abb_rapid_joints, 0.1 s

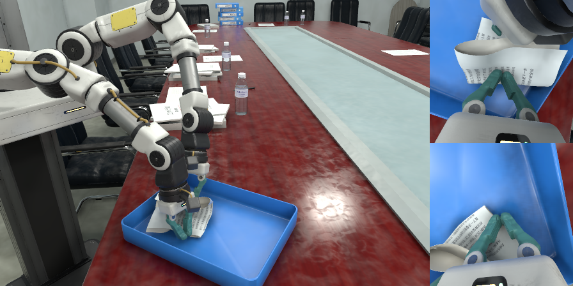R joints -52 89 -43 48 -134 -45 17, 552 114 20, 25 -3 -97, 4 -100 4, 0. L joints 44 66 37 100 -25 20 -65, 490 192 46, 19 -37 -91, -88 -47 0, 0. Torso joints 686. Camera 1015 -258 535, -62 65 -44, 72 69 -2
T_ROB_R: MoveAbsJ [-52.1,88.8,-43.0,48.4,-133.6,-44.5,17.2], vmax, fine, tool0;
T_ROB_R: g_MoveTo 0.0;
T_ROB_L: MoveAbsJ [43.6,66.2,36.8,99.9,-25.3,20.4,-64.8], vmax, fine, tool0;
T_ROB_L: g_MoveTo 0.0;
Set_torso [685.8];

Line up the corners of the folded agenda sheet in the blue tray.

T_ROB_R: MoveAbsJ [-51.9,89.2,-42.9,48.1,-133.5,-44.6,17.4], vmax, fine, tool0;
T_ROB_R: g_MoveTo 0.4;
T_ROB_L: MoveAbsJ [40.5,66.4,34.1,96.7,-27.6,24.4,-66.1], vmax, fine, tool0;
